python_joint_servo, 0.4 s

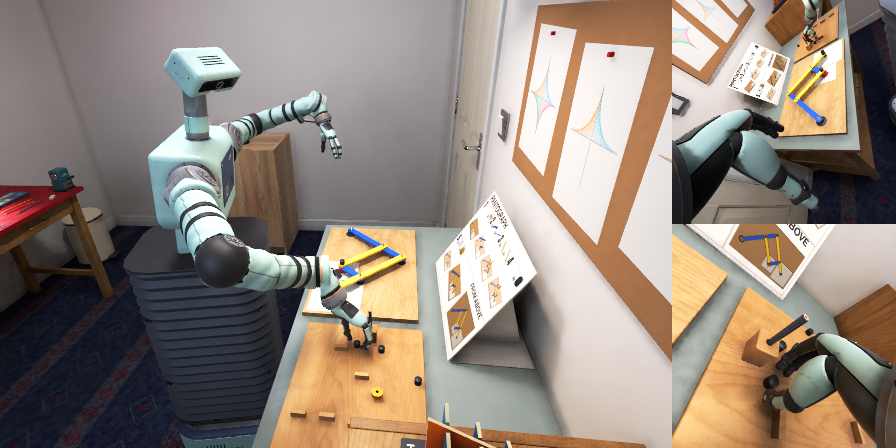R joints 51 84 -79 120 50 -78 134, 425 -391 33, -1 0 -100, 79 -61 0, 29, tips 13 18 104, 18 60 105, 3 60 105. L joints 20 84 5 106 139 -93 -9, 420 369 273, 0 0 -100, -50 87 0, 81, tips 13 10 103, 18 -89 104, 3 -90 105. Torso joints 248. Base. Camera 348 -1105 734, 5 88 -46, 100 -8 -5
right.servo_j([0.893, 1.466, -1.379, 2.090, 0.878, -1.361, 2.331])
right.gripper.move(0.029)
right.move_thumb(0.013, 0.018, 0.104)
right.move_index(0.018, 0.060, 0.105)
right.move_middle(0.003, 0.060, 0.105)
left.servo_j([0.347, 1.474, 0.081, 1.853, 2.429, -1.618, -0.156])
left.gripper.move(0.081)
left.move_thumb(0.013, 0.010, 0.103)
left.move_index(0.018, -0.089, 0.104)
left.move_middle(0.003, -0.090, 0.105)
torso.move(0.248)
base.move(0.000, 0.000, 0.000)

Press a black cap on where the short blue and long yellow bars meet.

right.servo_j([0.929, 1.464, -1.426, 2.085, 0.866, -1.349, 2.348])
left.servo_j([0.346, 1.483, 0.090, 1.855, 2.439, -1.621, -0.152])
torso.move(0.245)
